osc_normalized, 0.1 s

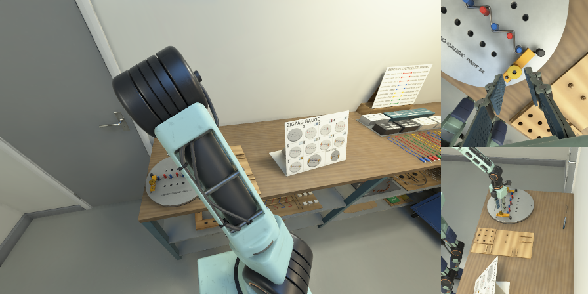R 482 136 100, 1 0 -100, 84 -54 1, 37. Base. Camera 1 119 694, 71 -15 -69, -20 -98 0

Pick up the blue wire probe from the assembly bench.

[-0.003, -0.001, 0.043, -0.001, 0.001, 0.182, 0.46, 0.000, 0.000, 0.000]
